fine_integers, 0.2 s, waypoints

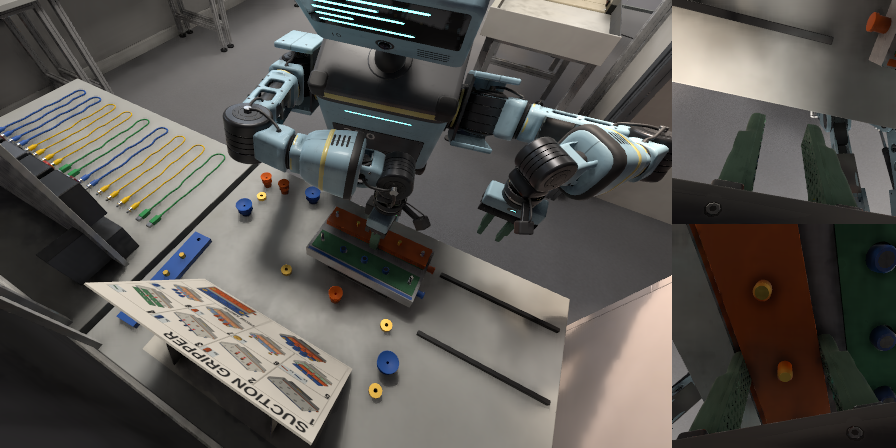R 403 81 92, 1 -1 -100, 98 -20 1, 52. L 358 321 158, 0 0 -100, -21 -98 0, 30. Base. Camera 841 85 729, -56 -15 -82, -30 95 3
40344,8106,9188,24191,19806,-33,5188,35808,32070,15828,31228,-3288,-49,3013,0,0,0

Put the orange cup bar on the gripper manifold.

40344,8105,9088,24191,19806,-33,6589,35792,32075,15843,31229,-3285,-45,3013,-2,5,2
